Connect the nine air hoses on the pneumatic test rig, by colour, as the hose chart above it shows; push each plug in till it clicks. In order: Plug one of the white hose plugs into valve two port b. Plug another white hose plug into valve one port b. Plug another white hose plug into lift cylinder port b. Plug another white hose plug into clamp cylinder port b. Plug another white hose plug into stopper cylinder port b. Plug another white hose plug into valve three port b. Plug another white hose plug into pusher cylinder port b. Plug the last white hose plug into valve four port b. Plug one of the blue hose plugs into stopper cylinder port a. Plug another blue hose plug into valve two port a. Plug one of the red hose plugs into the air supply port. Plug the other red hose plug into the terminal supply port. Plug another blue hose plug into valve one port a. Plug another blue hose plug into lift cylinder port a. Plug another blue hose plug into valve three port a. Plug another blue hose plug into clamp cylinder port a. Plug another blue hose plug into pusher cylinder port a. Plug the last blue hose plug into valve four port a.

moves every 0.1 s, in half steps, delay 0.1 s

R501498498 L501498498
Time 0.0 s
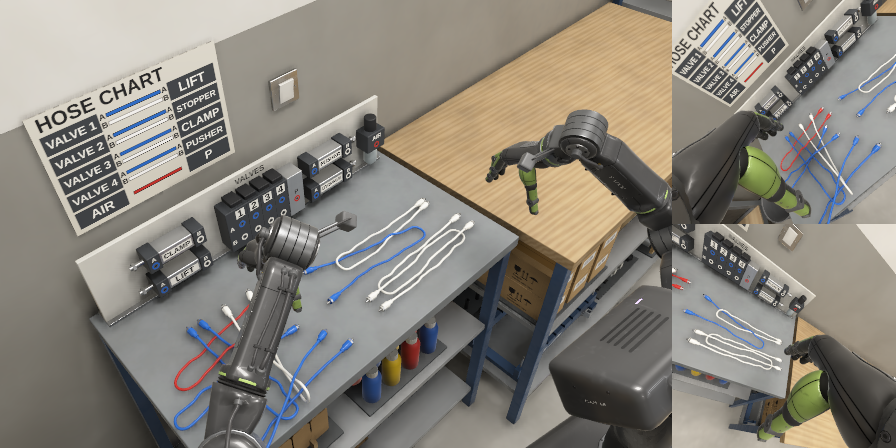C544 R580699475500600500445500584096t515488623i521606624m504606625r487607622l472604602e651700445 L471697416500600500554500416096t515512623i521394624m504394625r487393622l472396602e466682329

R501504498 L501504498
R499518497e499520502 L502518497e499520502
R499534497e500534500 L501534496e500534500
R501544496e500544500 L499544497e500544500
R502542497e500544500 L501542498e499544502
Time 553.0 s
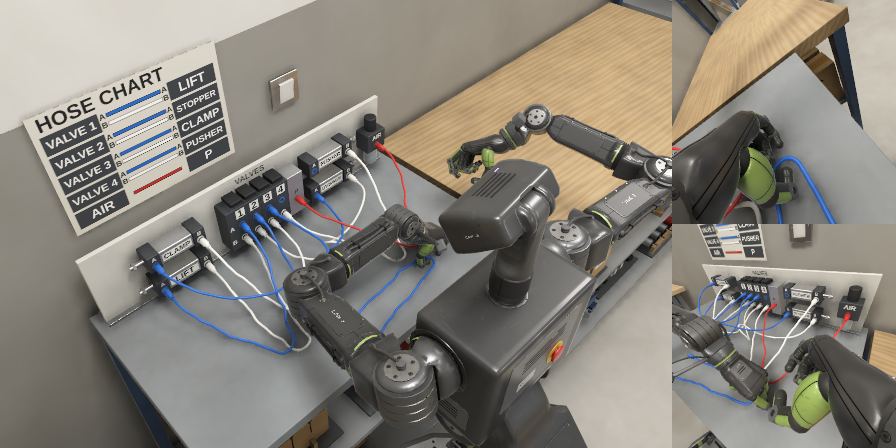C544 R568740531465574443415500552015t517526607i517568608m506544574r490541566l478539560e665715500 L551787510504600496430500428022t515479607i517427607m507457573r490460564l478460557e479735440

Lt499509499i499490499r500499502
Lt500507499i499498500l500500501
Lt501505499i500504501
Lt502503498l500501501
hold
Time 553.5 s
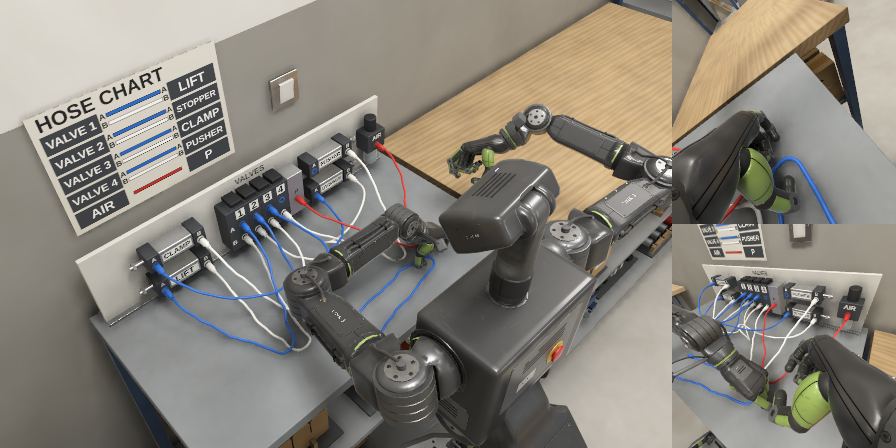C544 R568740531465574443415500552015t517526607i517568608m506544574r490541566l478539560e665715500 L551786510503600496430499428031t515485607i516422607m507457574r490460566l478460559e479734440

Lt502502498i500502500
L499494497t502502498l501500500
L499482497t501499499i500502499
L498460496t500493499i501507498m500500498r500500498l501500499
L496438492t500486497i502512496m500500497r500500497l500500497
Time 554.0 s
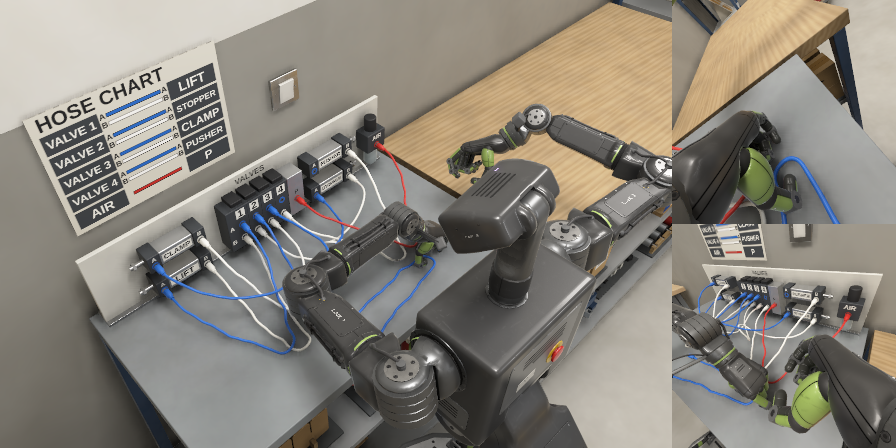C544 R568740531465574443415500552015t517526607i517568608m506544574r490541566l478539560e665715500 L550782510504600496430499428027t517483607i516426607m507457574r490460566l479461559e478733440

L492424487t500495500i500504501m500500501r500501500l500500501e487454501
L487418484t500499500i500503502r500500501
L487426484t500502501e485452494
L490442486e487452494
L492462490t500498500e494458498
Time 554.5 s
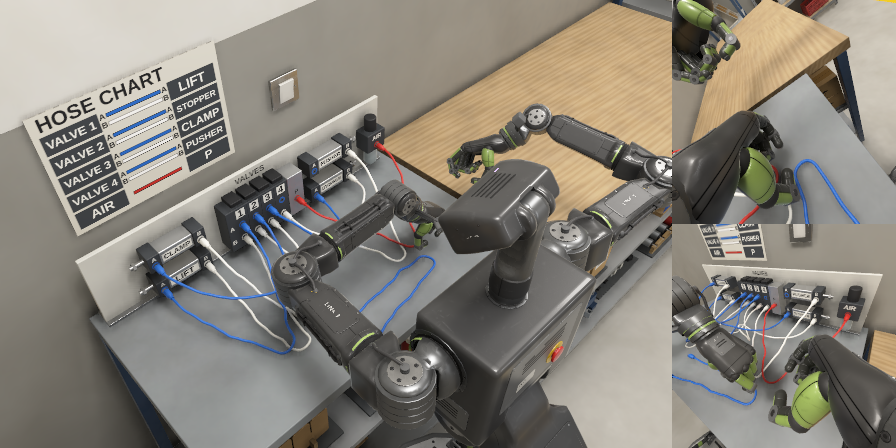C544 R568740531465574443415500552015t517526607i517568608m506544574r490541566l478539560e665715500 L547763506504600496430500428017t516477606i517433608m507457574r490460566l479461560e474720439

L496484495t501493498i501507497m500500498r500500498l500500498
Lt501497500i500499500m499500500r500500501l501500500
Lt501497499i501503499m500500499r500500499l500500499
Lt500502501i499496501m500500501r500500501l500500501
hold
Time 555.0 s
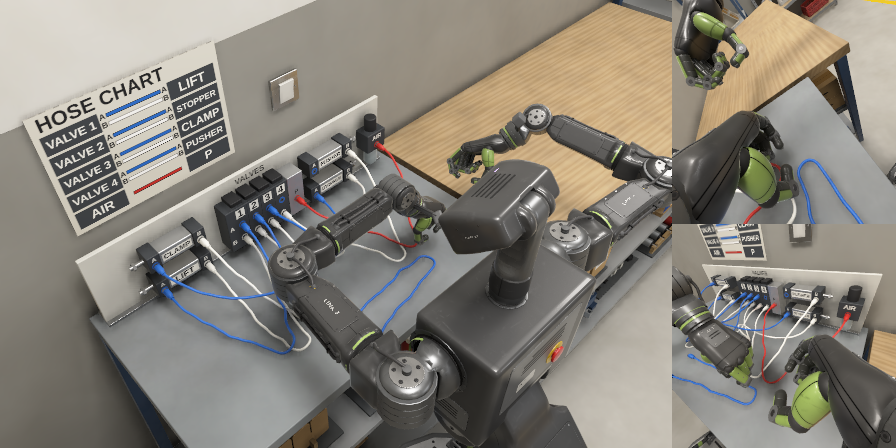C544 R568740531465574443415500552015t517526607i517568608m506544574r490541566l478539560e665715500 L547762506504600496430500428011t517472605i518435607m506457574r490460565l478461559e473717438

Li499498501
L501498496i500499501
hold
hold
hold
L491494492499498497500
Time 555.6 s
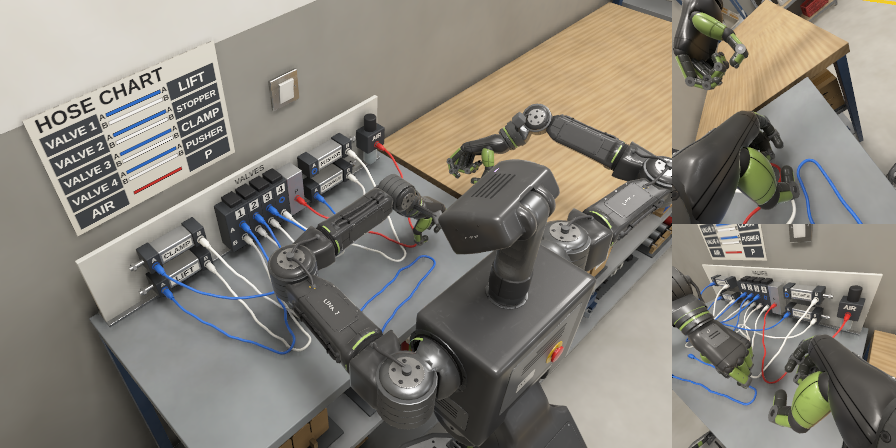C544 R568740531465574443415500552015t517526607i517568608m506544574r490541566l478539560e665715500 L547762506504600496430499428014t517474606i517432608m506457574r490460566l478461560e473717438

R498498496 L481490482499494497500
R492500490501500498500 L460486463496486495500
R483502479 L440480447494480491500
R461508461504502498500 L424474434492474487500
R441514445507504497500 L417474423492472487500e430490411
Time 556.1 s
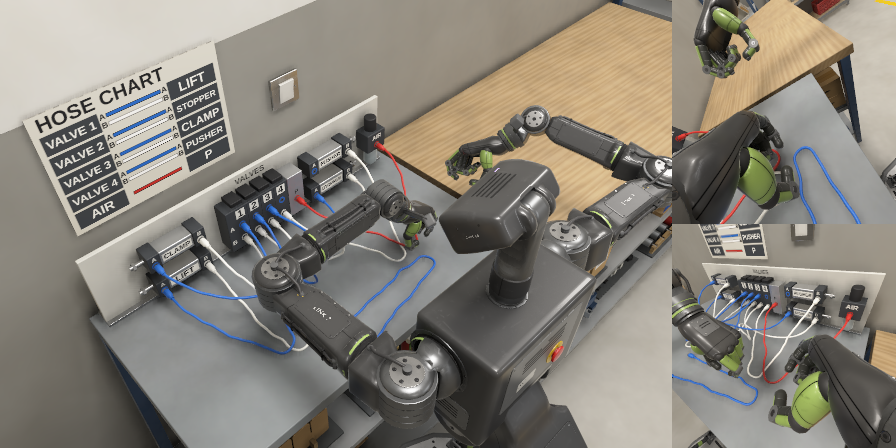C544 R566741528465575443415500553015t517526607i517568608m506544574r490541566l478539560e665715501 L537758497510599494440501420014t517474606i517432608m506457574r490460566l478461560e460717425

R426518435508506496500 L413474421490470486500e434490399
R420522433508506496500 L414474424490470486500e443496396
R414526431506506495500 L412476423491470484500e451500384
R413526433506506495500 L414478424493472485500
R406530436508506496500 L412478420493470485500
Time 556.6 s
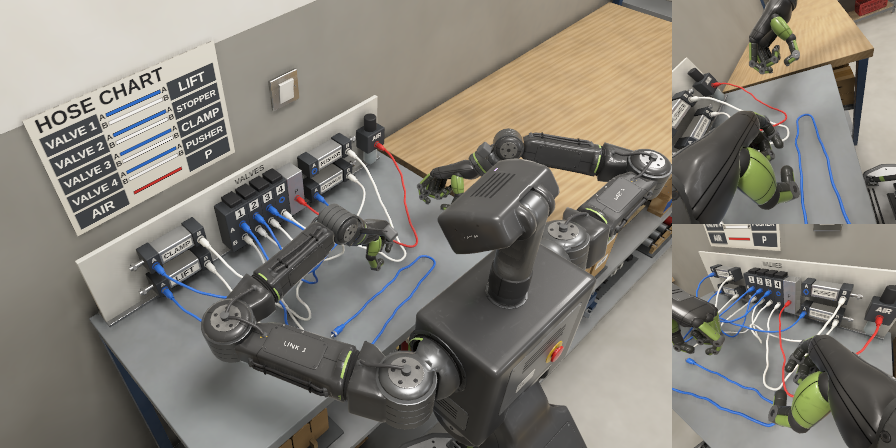C544 R544748511466580450417501556015t517526607i517568608m506544574r490541566l478539560e654717512 L514752476526596492465502406014t517474606i517432608m506457574r490460566l478461560e445716394

R406530443508508496500 L413480421494472484500
R403532443508508496500 L412480420495472482500
R405532447508506496500e376526558 L412482420497470483500
R413530440508506496500e373526547 L412482420497470483500
R423530432508508496500e371530533 L415484420499472484500
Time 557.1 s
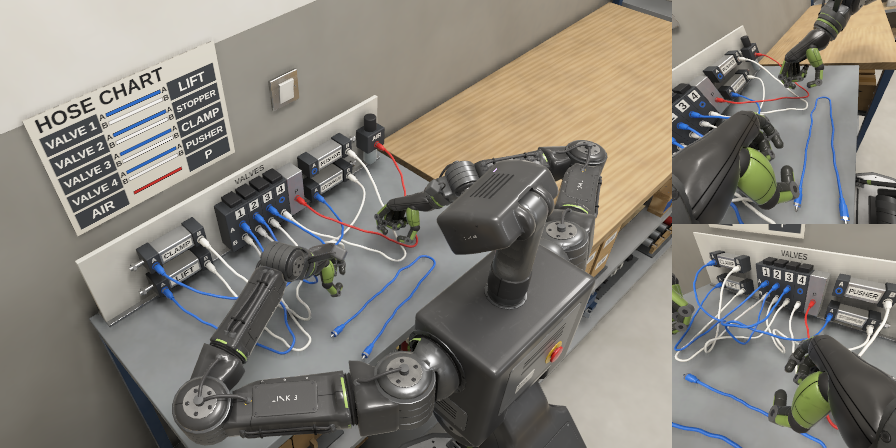C544 R518757495468584457420501560015t517526607i517568608m506544574r490541566l478539560e622724528 L490747455542591499493502400014t517474606i517432608m506457574r490460566l478461560e446718356

R433534420508508496500e364532518 L415484420499470484500
R442534412506506495500e361532504 L415486420500470483500
R449534404506506495500e359536490 L412488420501470484500
R457534407507506497500e367538474 L416490421503472485500
R467538414505506496500e383538466 L415490420503470485500
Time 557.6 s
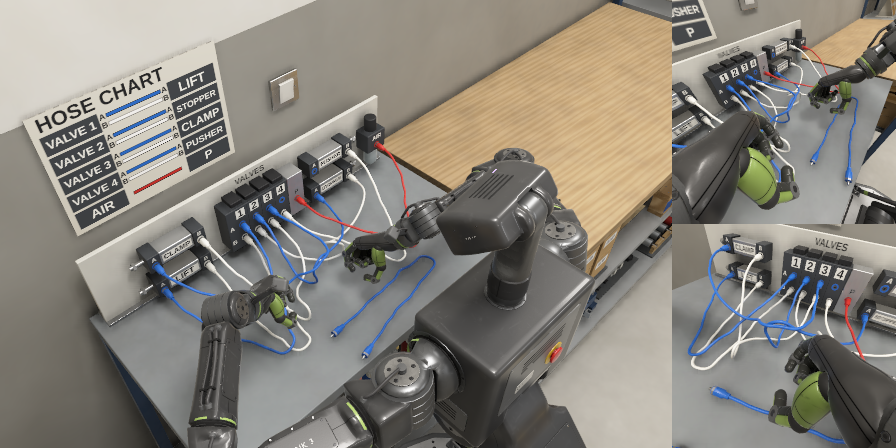C544 R501767472470588464424500565015t517526607i517568608m506544574r490541566l478539560e585733527 L467743433554583513522501402014t517474606i517432608m506457574r490460566l478461560e460716327

R478536426505504496500e406532464 L416492421503470485500
R489528449e440526471 L426494427503472485500
R496516471e468514483 L438492438503478488500
R500506490 L459492460503486492500
R503500499 L479496478501492496500
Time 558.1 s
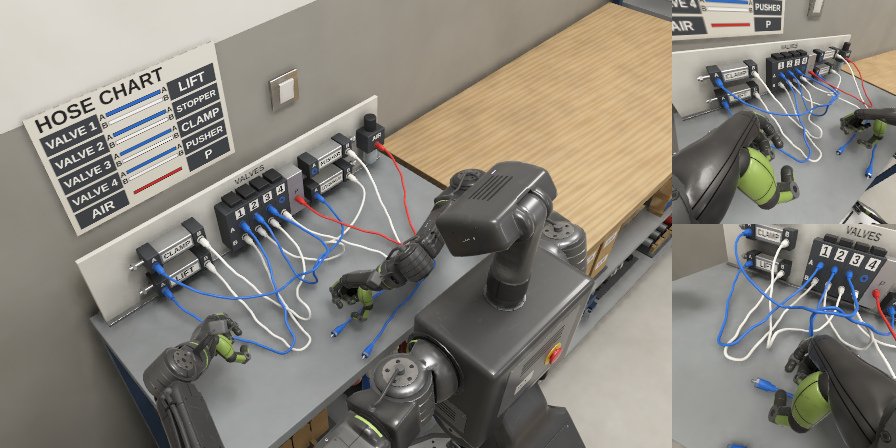C544 R497775457471590467426500567015t517526607i517568608m506544574r490541566l478539560e571739521 L446741414559575531546501411014t517474606i517432608m506457574r490460566l478461560e471714315

L492498490500496500500
hold
L502498501500500500500
hold
hold
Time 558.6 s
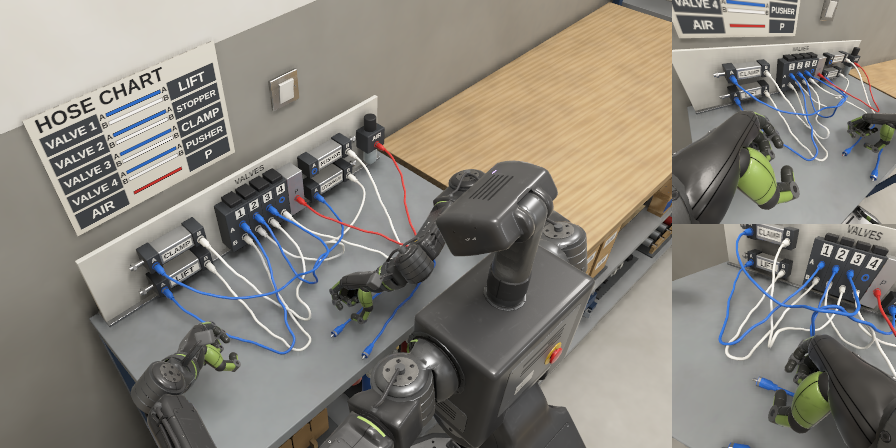C544 R497775457471590467426500567015t517526607i517568608m506544574r490541566l478539560e571739521 L444741412559574533548500412014t517474606i517432608m506457574r490460566l478461560e472714315

hold
R503498502 L506496502
R504498505 L507496505
hold
hold
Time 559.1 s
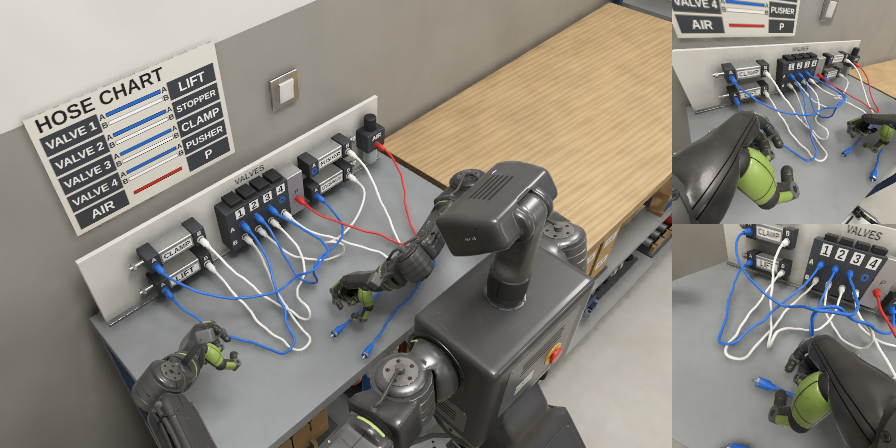C544 R497775458471590467425500567015t517526607i517568608m506544574r490541566l478539560e571739521 L445741412559574533548500412014t517474606i517432608m506457574r490460566l478461560e472714315

hold
R496508495500502500500
R489518488
R481532482
R478542480
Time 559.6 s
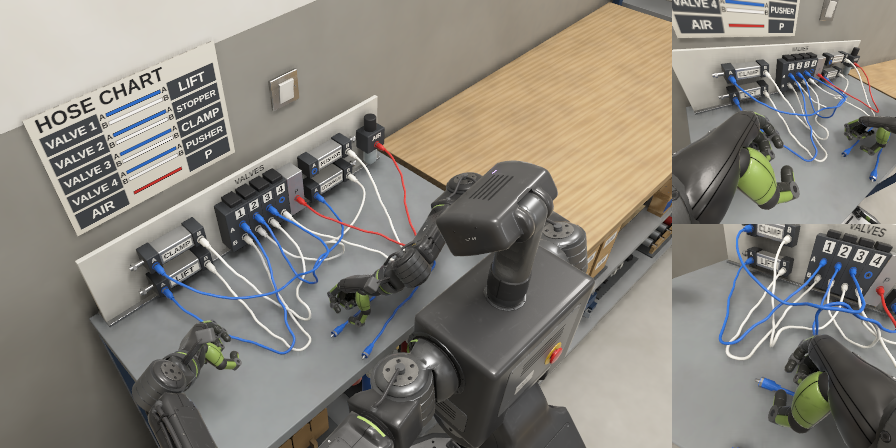C544 R494779455470590468426500567015t517526607i517568608m506544574r490541566l478539560e568742519 L445741412559574533548500412014t517474606i517432608m506457574r490460566l478461560e472714315

R482540483
R491530492
R498518499
R502510501e497500498
R502504501
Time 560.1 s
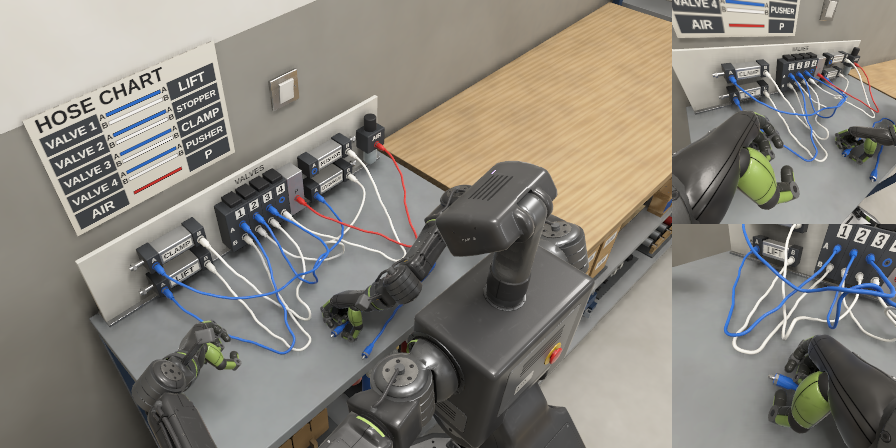C544 R491786453470590467426500567015t517526606i517568608m506544574r490541566l478539560e567746516 L445741412559574533548500412014t517474606i517432608m506457574r490460566l478461560e472714315

R503502499m500500501
hold
Rt500505500i501495500
hold
Ri501495500
Ri500495500
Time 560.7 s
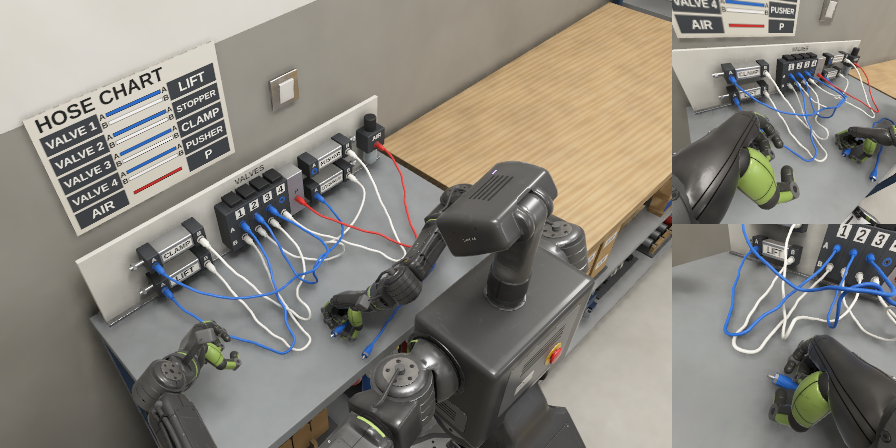C544 R491787453470590467426500567009t518530606i518564608m506544574r490541566l478539560e566746516 L445741412559574533548500412014t517474606i517432608m506457574r490460566l478461560e472714315

Ri500495500
Rt499497500i500495500
Ri500495500
Ri501495500
R503498499t500503500i500498499
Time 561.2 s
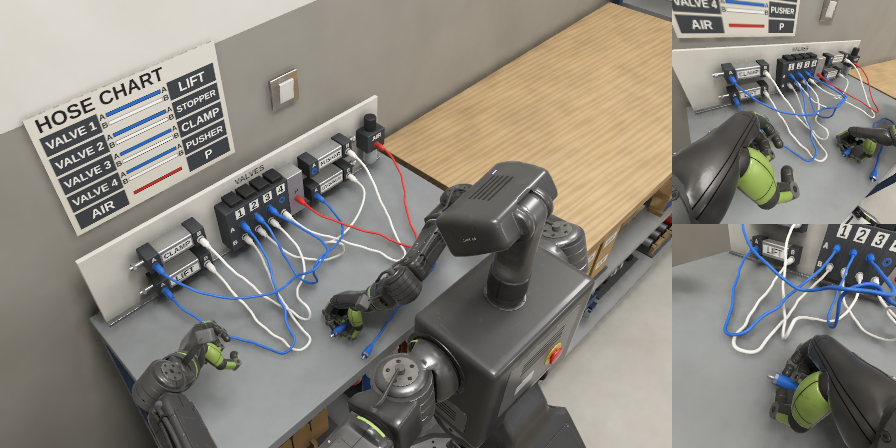C544 R491787453470590468426500567007t517528606i518557608m506544574r490541566l478539560e566746516 L445741412559574533548500412014t517474606i517432608m506457574r490460566l478461560e472714315

R503490499t501510497i502493495m500500498r500500498l501501498
R503476499t502517493i503488491m500500497r500500497
R503462499i503487491l501500497
R503462499t501510495i502490494m500500497r500500497l501500497
R502470501t500504498i501494497m500500497r500500497
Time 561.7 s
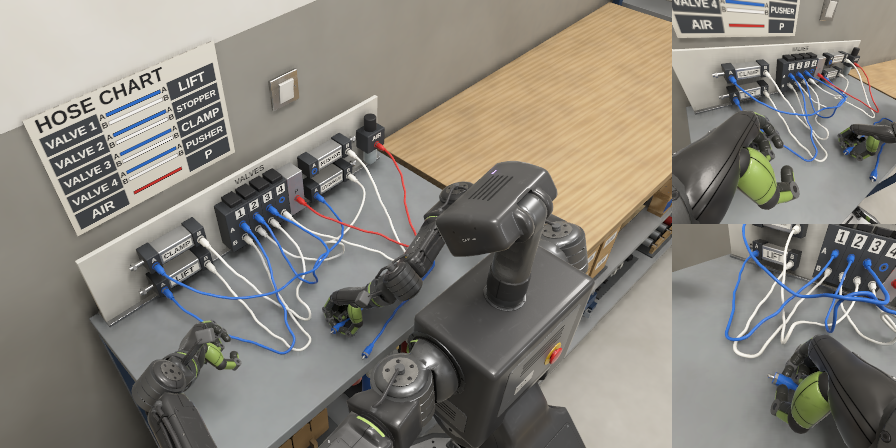C544 R491781453470590468426500567002t518533606i519556607m506544571r490540563l479539557e565743517 L445741412559574533548500412014t517474606i517432608m506457574r490460566l478461560e472714315

R503482499m500500497l500500498
Rm500500497r500500497l500500498
Rm500500497l500500498
R502498501
Rm500500497r500501497l500501498
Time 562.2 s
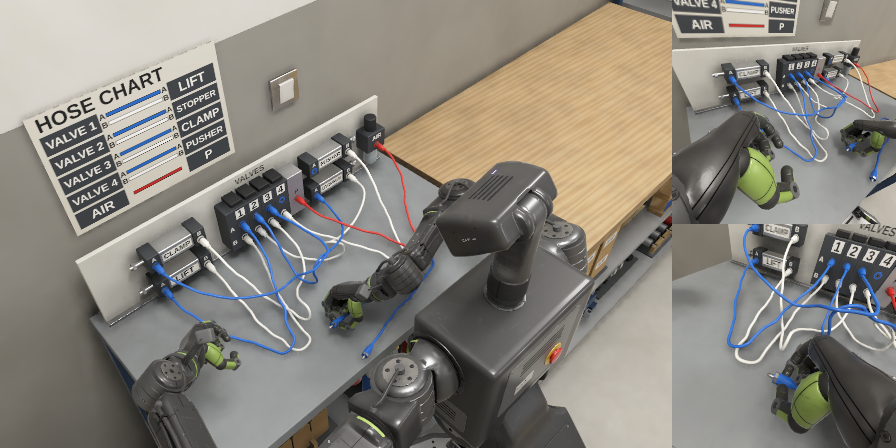C544 R491778453470590467426500567002t518533606i518557608m507544566r490540559l479540554e565742517 L445741412559574533548500412014t517474606i517432608m506457574r490460566l478461560e472714315

hold
hold
Rm500501498r499501499l500501499
R502496504500502500500
R500490510500506500500
R499480523500514500500t500504497r500501499l500501499e497482505
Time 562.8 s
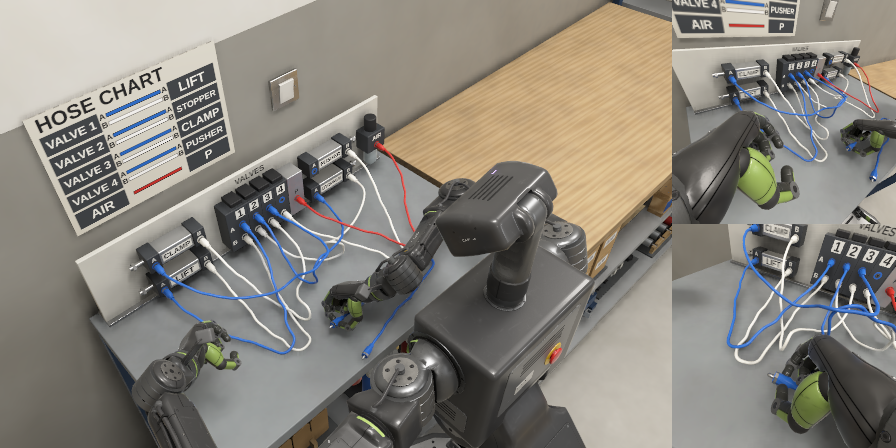C544 R491778454470590468427500568003t518533606i518557608m507545563r490542557l478541552e565742517 L445741412559574533548500412014t517474606i517432608m506457574r490460566l478461560e472714315

R496466541500522500500
R492452558499530502500
R489446565499536502500
R487444569500538500500
R489446570500538500500i502491495r500501500
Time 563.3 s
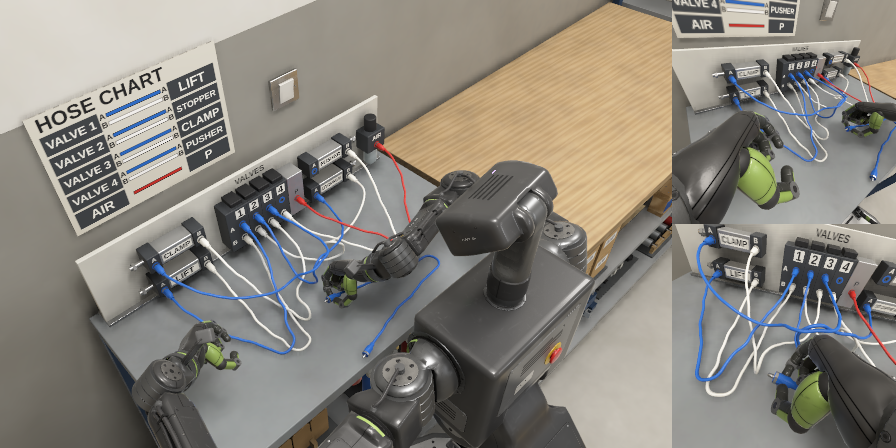C544 R488767468462589476447500585003t518533606i518558608m507545563r490542556l478542551e565735519 L445741412559574533548500412014t517474606i517432608m506457574r490460566l478461560e472714315

R491450576502540501500i502492496e493470503
R495456579502542501500e495472504
R499458579500544500500t500507496i501490495e499456509
R503460580500544500500e500434510
R504460583502546501500e502418508
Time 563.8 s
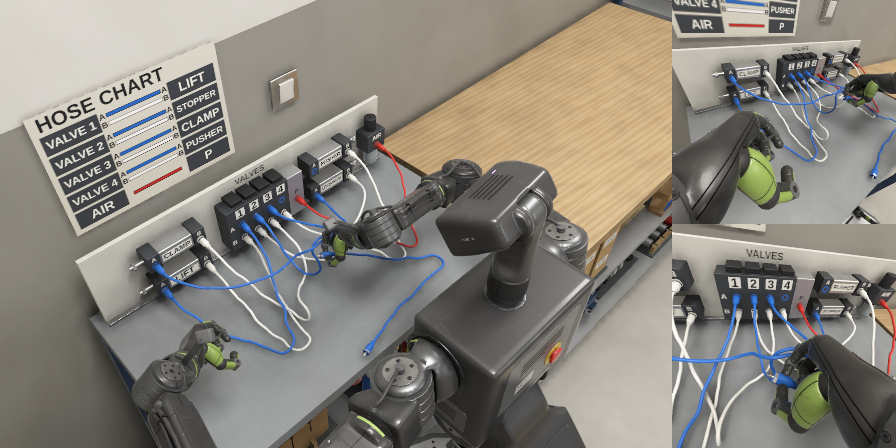C544 R485755489456589492483500599003t518533606i518557608m507545563r490543556l478542551e565724521 L445741412559574533548500412014t517474606i517432608m506457574r490460566l478461560e472714315

R502462582502546501500e502414504 Le500500500
R502462582500544500500e501426498
R502462582497544501500e501442496
R503468587491546503500e501460496
R502474596483548508500e503482499
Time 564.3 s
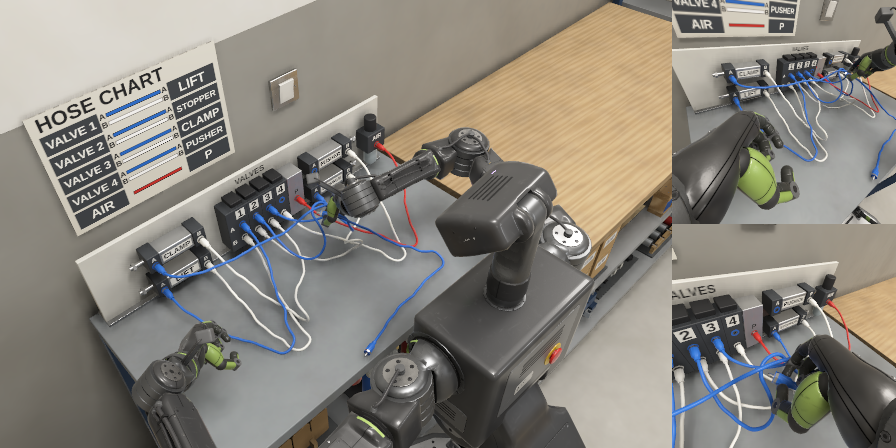C544 R485745513455589510526502597003t518533606i518557608m507545563r490543556l478542551e566706521 L445741412559574533548500412014t517474606i517432608m506457574r490460566l478461560e472714315

R504488604473550515500e514506507
R506504608464550524500
R505526598464544524500t501509496i502488494
R501544583471534521500t501511495i503486493
R494548562483522515500t501512493i503485491
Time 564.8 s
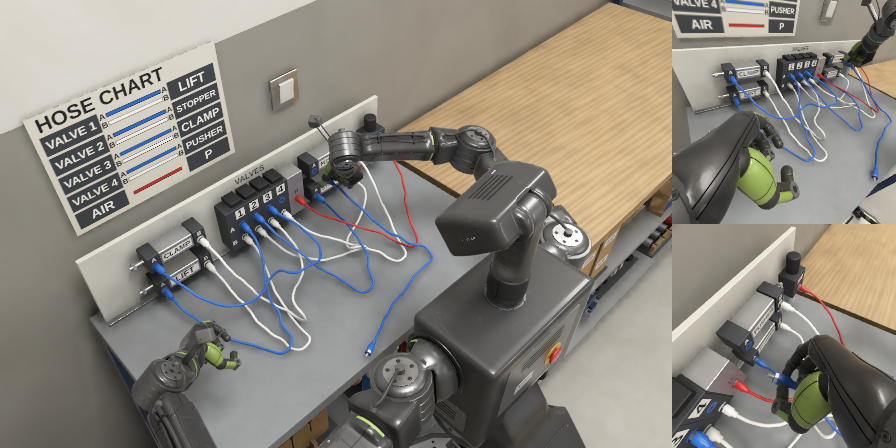C544 R484746540446584506561534571003t518533606i518557608m507545563r490543556l478542551e570713524 L445741413559574533548500412014t517474606i517432608m506457574r490460566l478461560e472714315

R488538543493512510500t502514492i504484490
R483524525499504504500t502516491i504482489
R489512512t502515492i504483490
R497504505500500500500t501510495i503487493m500500499r500500499
Rt501507496i502491495
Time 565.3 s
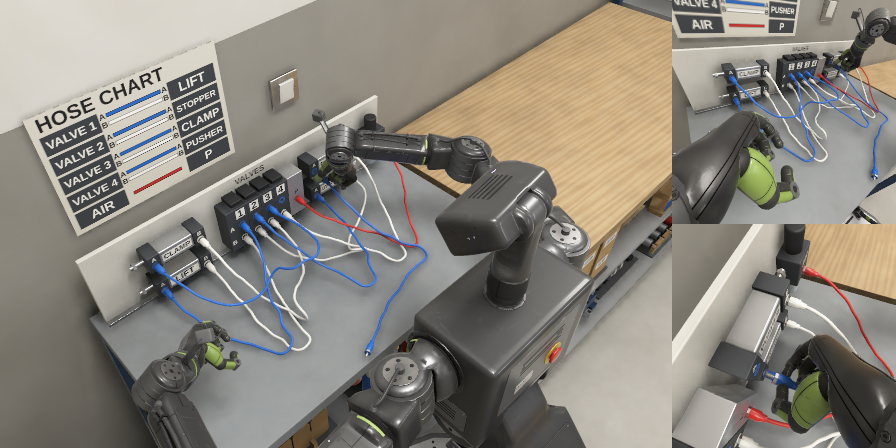C544 R481755549442581506565542564002t518533606i518557609m507545563r490543556l478542551e567716523 L444741412559574533548500412014t517474606i517432608m506457574r490460566l478461560e472714315

hold
hold
Ri502490494m500500501
hold
R502498501
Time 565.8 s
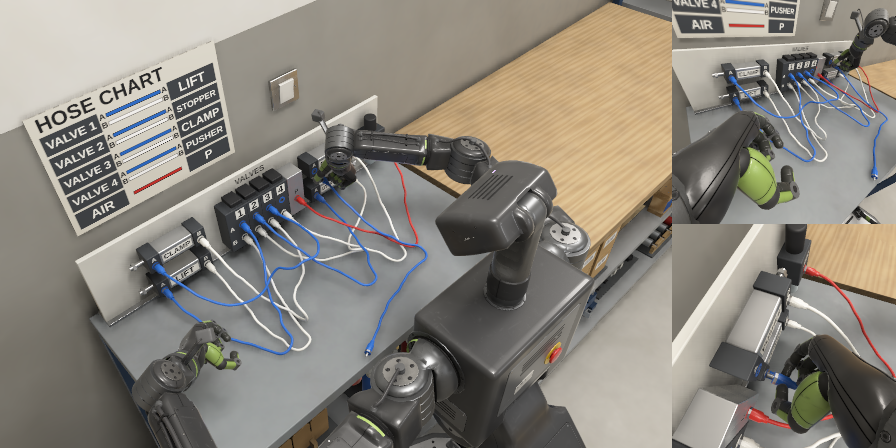C544 R480755549441581506565542564003t518533606i519557609m507545562r490543555l478542551e567716523 L445741412559574533548500412014t517474606i517432608m506457574r490460566l478461560e472714315

R499498504497500498500
R497496508492498494500
R496496509491496492500
R496498509491496492500
R497498508
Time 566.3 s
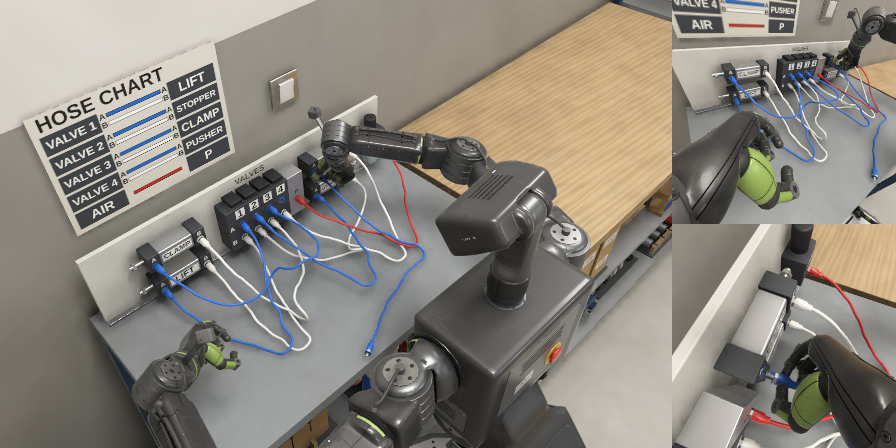C544 R479755551445584501565542563003t518533606i519557609m507545563r490543555l478542551e563715520 L445741412559574533548500412014t517474606i517432608m506457574r490460566l478461560e472714315

R498496506498500499500
R501494506
R502492504t501508496i501489494
R501492503t502510495i502487492
R502494501t501507496i502490494
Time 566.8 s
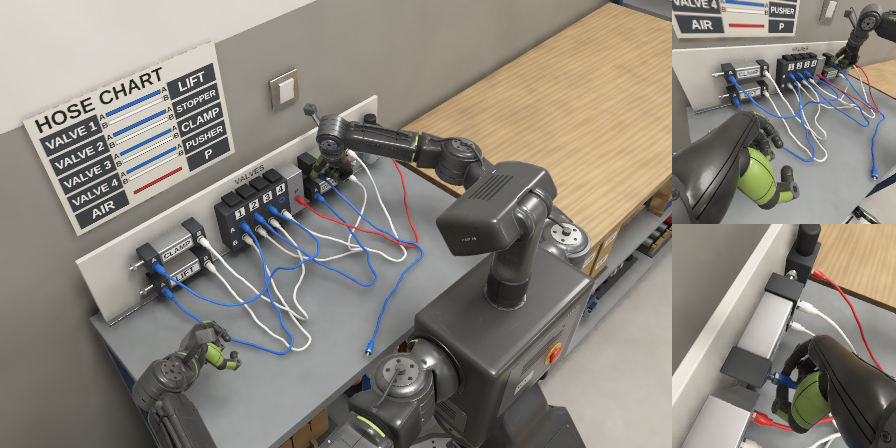C544 R479754552447585499566542562002t517533606i518557609m507545563r490543555l478542551e561714519 L445741412559574533548500412014t517474606i517432608m506457574r490460566l478461560e472714315

R502492501t501508496i502489494
R502492501t501510495i502487493
R502492501t502512494i503486491
R501492503t502513493i502484490
Rt502515492i498482487
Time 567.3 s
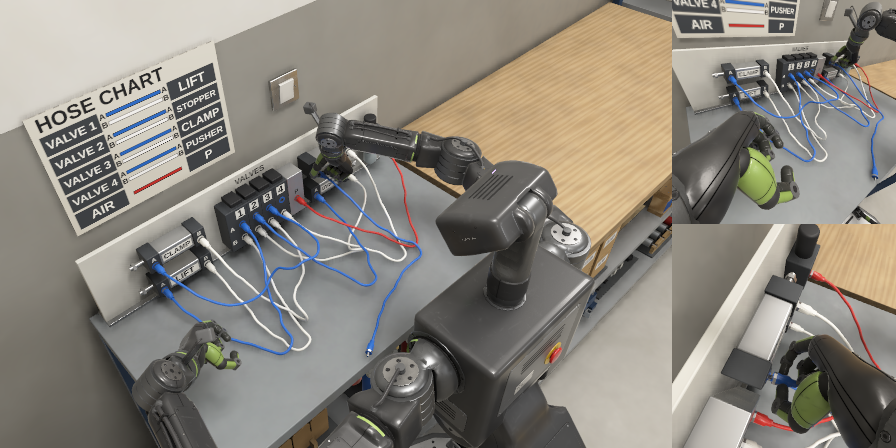C544 R479753553447585499566542562002t517534606i522557609m507545563r490543555l478542551e561714519 L445741413559574533548500412014t517474606i517432608m506457574r490460566l478461560e472714315

R500496500t503516491i502481487
hold
R502498501
hold
hold
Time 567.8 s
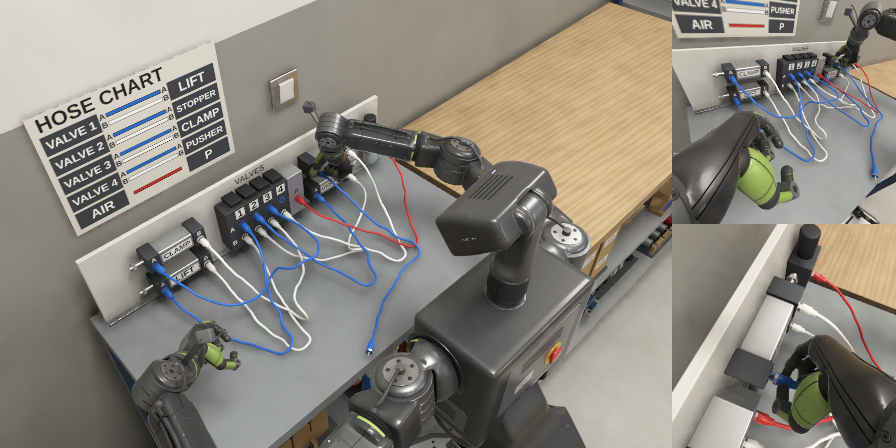C544 R478753553447585499566542562002t517534606i519557609m507545563r490543555l478542551e560714519 L445741412559574533548500412014t517474606i517432608m506457574r490460566l478461560e472714315

R498498503
R494498505
R491498506
R490496508
R487494513
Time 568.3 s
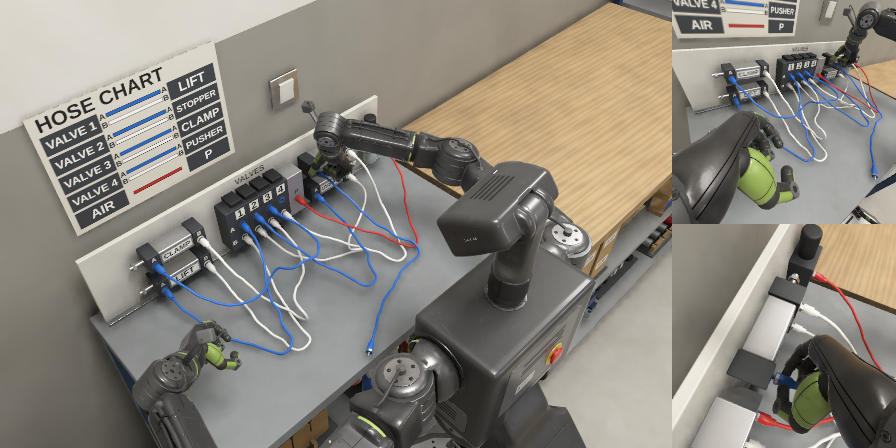C544 R478753553447585499566542562002t516534606i518557609m507545563r490543555l478542551e558714518 L445741412559574533548500412014t517474606i517432608m506457574r490460566l478461560e472714315

R484494516
R485496514
R485500511
hold
R489500509
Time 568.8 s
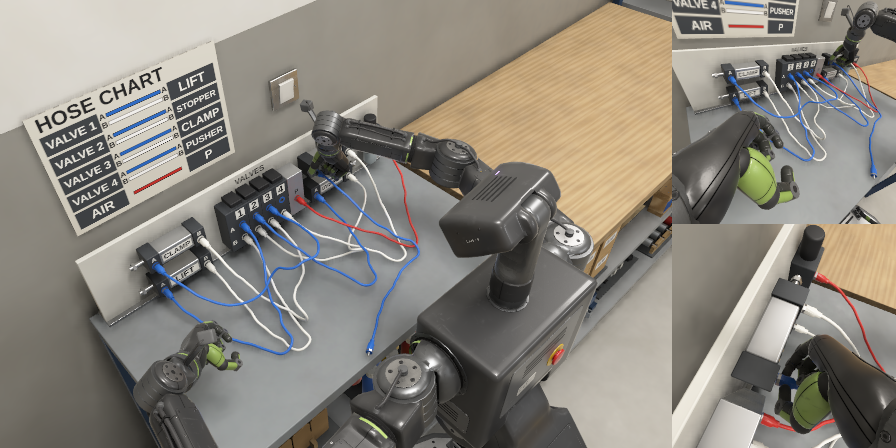C544 R476753554447585499566542562002t515534606i518558609m507545563r490543555l478542551e556713516 L445740412559574533548501412014t517474606i517432608m506457574r490460566l478461560e472714315

hold
hold
hold
R498498503504502505500
R504498498507504507500
R507498497509504508500
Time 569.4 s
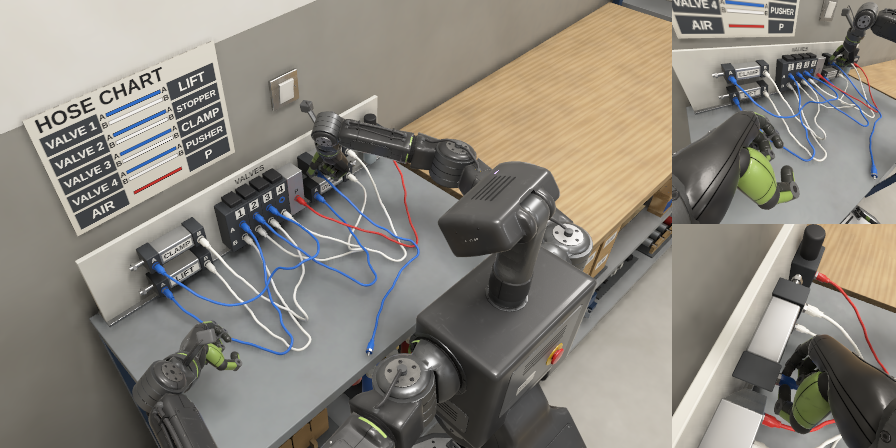C544 R476753554445583502566542562002t515534606i518557609m507545563r490543555l478542551e559714518 L445741412559574533548500412014t517474606i517432608m506457574r490460566l478461560e472714315

R507498497509504508500
hold
R504496498
R504496498t502515492i503483489
Rt503516490i504481487
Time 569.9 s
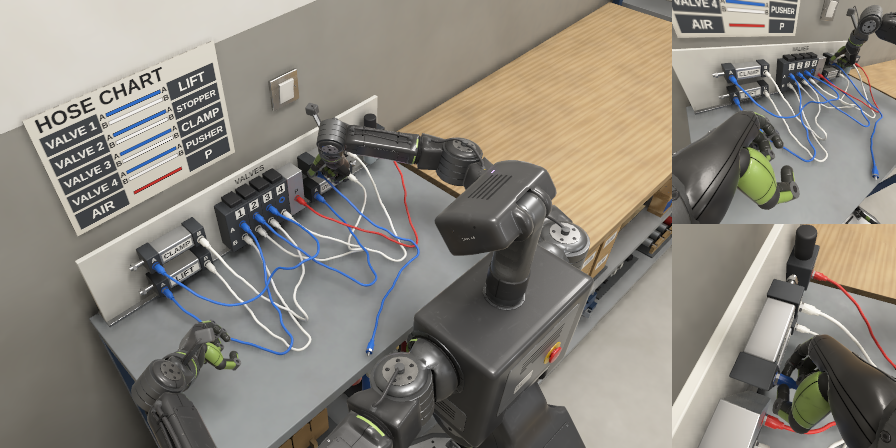C544 R477753554441581507566542562002t516534606i519557609m507545563r490543555l478542551e562715520 L444741412559574533548500412014t517474606i517432608m506457574r490460566l478461560e472714315

Rt502513493i503485491
Rt501504498i501494497
Rt500499500i500501500
Rt500496501i500503500
Rt500495500i500504499
Rt500492498i499510498m500499505r500498504l500498503
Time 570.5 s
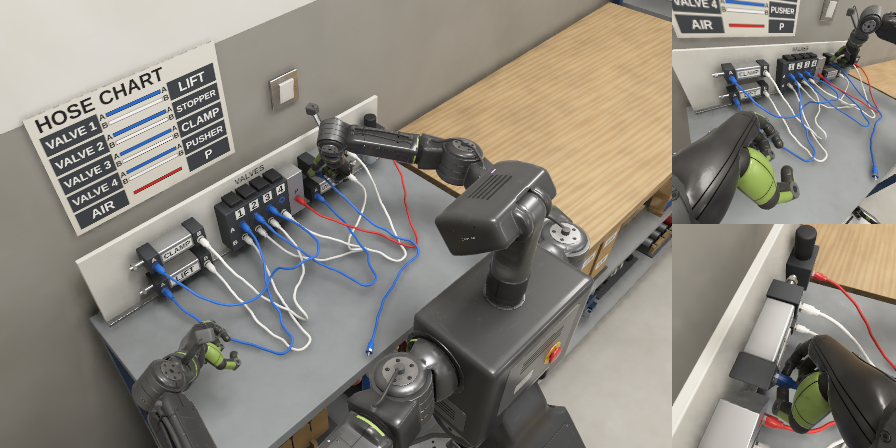C544 R477753554441581507566542562006t516531607i518560609m507545563r490543555l478542551e562715520 L445741412559574533548500412014t517474606i517432608m506457574r490460566l478461560e472714315

Rt500494499m500499506r500499504l500499503
Rt501498500i499505499m500500506r500498507l501498506
Rm500500506r500499504l501499503
Rm500500505r500500502l501498504
Rm500499504r500500502l501499503
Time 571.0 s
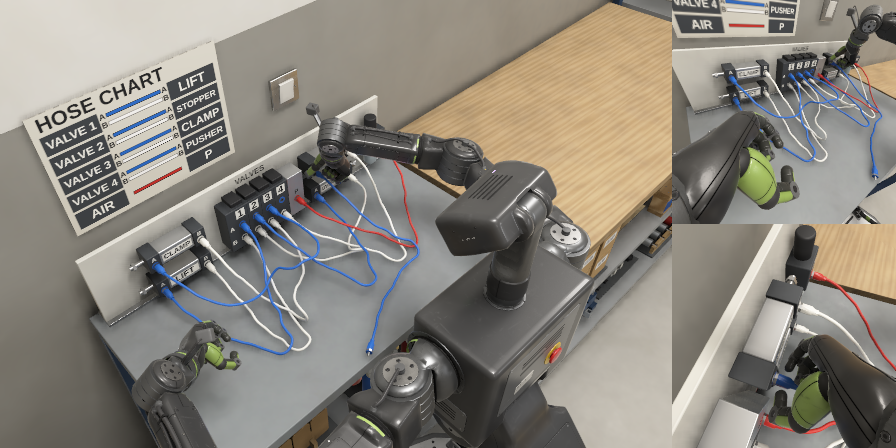C544 R477753554441581507566542562015t517526606i517568607m507544571r490541562l478540556e562715520 L445741412559574533548500412014t517474606i517432608m506457574r490460566l478461560e472714315

R507492497
R512484493r500500502l500500502
R522470486r500500502
R530456477500496500500
R532446464501486498500
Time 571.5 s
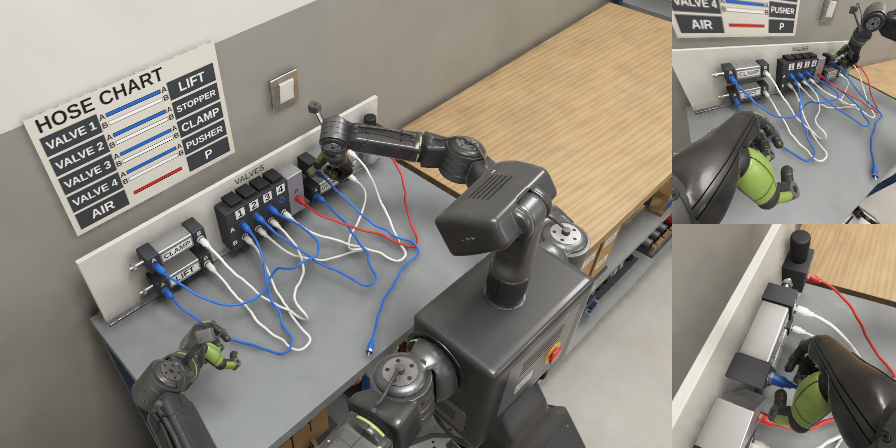C544 R480749551441581507566542563014t517526606i517568607m507543574r490541565l479539559e566713522 L445741412559574533548500412014t517474606i517432608m506457574r490460566l478461560e472714315

R534444451504476498500r500499501
R532462432507464497500e542482517
R529486418509452494500
R527510407510442492500
R527526400511436495500
